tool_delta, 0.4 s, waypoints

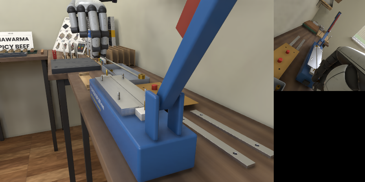R -117 77 638, 7 97 -23, 30 -24 -92, 0, tips 22 57 175, 34 76 178, 9 80 178, -14 60 80, -31 59 72. Base. Camera 205, 0 31 95, 100 0 0

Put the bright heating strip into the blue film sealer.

R504558519499500502500t500509496i499496498m500494497r500500500l501500500 B500500500
